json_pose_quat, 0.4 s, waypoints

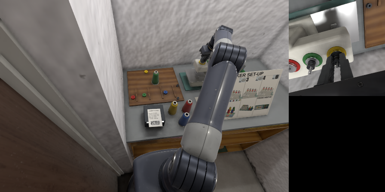R 690 -331 211, 28 1 -96, -2 100 0, 14. Base. Head -7 54. Camera 15 143 818, 58 -7 -81, -13 -99 0
{"arm": {"position": [0.690, -0.331, 0.211], "rotation": [0.141, -0.010, 0.990, 0.003], "gripper": 0.014}, "base": [0.000, 0.000, 0.000], "head": [-0.127, 0.942]}

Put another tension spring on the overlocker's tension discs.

{"arm": {"position": [0.689, -0.331, 0.209], "rotation": [0.140, -0.010, 0.990, 0.002], "gripper": 0.000}, "head": [-0.126, 0.941]}
